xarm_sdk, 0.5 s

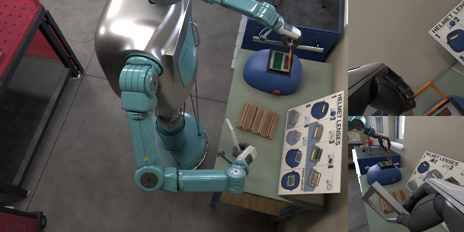R 368 -246 1083, -37 46 -81, 78 62 0, 0, tips 15 39 123, 21 52 124, 5 52 125. L 524 265 1094, 27 -3 -96, -96 0 -27, 0, tips 15 -39 124, 21 -52 126, 4 -54 125. Base. Camera 275 -651 2244, -15 38 -91, 97 24 -6
right.set_servo_cartesian([367.5, -245.8, 1083.5, -180.0, -36.1, 128.7])
right.set_gripper_position(0)
right.move_thumb(15.3, 39.5, 123.2)
right.move_index(20.8, 51.9, 124.5)
right.move_middle(5.0, 52.0, 124.7)
left.set_servo_cartesian([524.3, 264.5, 1094.3, -164.1, -1.9, -90.3])
left.set_gripper_position(0)
left.move_thumb(14.8, -39.0, 124.1)
left.move_index(21.4, -52.5, 125.6)
left.move_middle(3.5, -54.0, 124.6)
base.move(0.0, 0.0, 0.0)

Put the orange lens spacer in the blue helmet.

right.move_thumb(19.9, 74.7, 103.1)
right.move_index(19.2, 30.0, 112.6)
right.move_middle(5.0, 40.2, 118.6)
left.set_servo_cartesian([524.7, 263.5, 1081.8, -163.2, -1.6, -89.3])
left.set_gripper_position(2)
left.move_thumb(16.1, -51.8, 119.4)
left.move_index(20.3, -42.8, 121.8)
left.move_middle(3.9, -50.2, 122.8)
